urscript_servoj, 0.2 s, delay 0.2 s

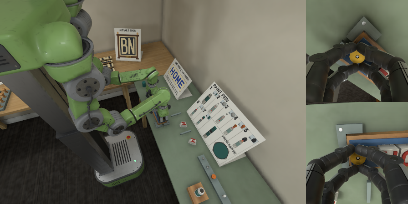R joints -17 -16 32 79 140 117 70, 410 -97 46, 0 0 -100, 3 100 0, 0, tips 19 -10 147, 18 4 145, -18 8 147, -18 -4 145. L joints -16 -12 24 85 140 119 -74, 410 99 45, 0 -1 -100, 65 -76 1, 0, tips 19 6 145, 18 -8 147, -18 -3 144, -18 10 147. Torso joints 781. Base. Camera 177 -598 920, 20 59 -78, 94 -34 -1
servoj([-0.3013, -0.2779, 0.5665, 1.3791, 2.4502, 2.0466, 1.2171]) # right
rq_move(255) # right
set_thumb([0.019, -0.010, 0.147]) # right
set_index([0.018, 0.004, 0.145]) # right
set_middle([-0.018, 0.008, 0.147]) # right
set_ring([-0.018, -0.004, 0.145]) # right
servoj([-0.2843, -0.2063, 0.4121, 1.4865, 2.4408, 2.0809, -1.2853]) # left
rq_move(255) # left
set_thumb([0.019, 0.006, 0.145]) # left
set_index([0.018, -0.008, 0.147]) # left
set_middle([-0.018, -0.003, 0.144]) # left
set_ring([-0.018, 0.010, 0.147]) # left
set_torso([0.781])
set_base([0.000, 0.000, 0.0000])

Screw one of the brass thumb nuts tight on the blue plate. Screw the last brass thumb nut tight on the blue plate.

servoj([-0.2869, -0.3681, 0.7138, 1.3156, 2.4612, 2.0352, 0.2682]) # right
rq_move(223) # right
set_thumb([0.019, -0.016, 0.147]) # right
set_index([0.018, 0.015, 0.146]) # right
set_middle([-0.018, 0.015, 0.146]) # right
set_ring([-0.018, -0.016, 0.146]) # right
servoj([-0.2662, -0.1718, 0.3357, 1.5686, 2.4041, 2.1391, -0.6847]) # left
rq_move(222) # left
set_thumb([0.018, 0.016, 0.146]) # left
set_index([0.018, -0.016, 0.146]) # left
set_middle([-0.018, -0.016, 0.146]) # left
set_ring([-0.018, 0.016, 0.146]) # left
set_torso([0.782])
